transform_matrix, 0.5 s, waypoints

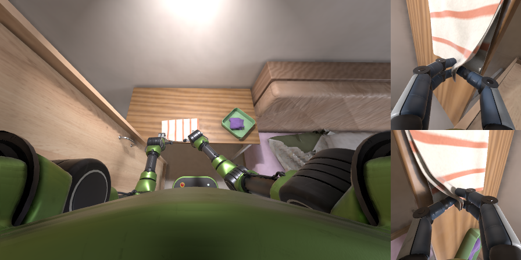R 486 3 816, 69 4 -72, 72 5 70, 0, tips 0 -6 141, 12 7 144, -12 6 144. L 466 241 820, 74 5 -67, -67 -5 -74, 0, tips 0 5 141, 12 -7 144, -12 -7 144. Base. Head 0 66. Camera 92 1 1789, 41 0 -91, 0 -100 0
right matrix: -0.067 0.717 0.694 0.486 0.998 0.051 0.044 0.003 -0.004 0.696 -0.718 0.816; gripper: 0.000; thumb: 0.000 -0.006 0.141; index: 0.012 0.007 0.144; middle: -0.012 0.006 0.144
left matrix: 0.072 -0.667 0.742 0.466 -0.997 -0.053 0.050 0.241 0.006 -0.743 -0.669 0.820; gripper: 0.000; thumb: 0.000 0.005 0.141; index: 0.012 -0.007 0.144; middle: -0.012 -0.007 0.144
base: 0.000 0.000 0.000
head: 0.000 1.152

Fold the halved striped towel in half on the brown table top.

right matrix: -0.068 0.739 0.671 0.482 0.998 0.052 0.044 0.002 -0.003 0.672 -0.741 0.808; thumb: 0.000 0.009 0.133; index: 0.012 -0.006 0.139; middle: -0.012 -0.006 0.138
left matrix: 0.072 -0.667 0.741 0.465 -0.997 -0.053 0.050 0.242 0.006 -0.743 -0.669 0.820; thumb: 0.000 -0.010 0.133; index: 0.012 0.005 0.138; middle: -0.012 0.006 0.138
head: 0.001 1.151
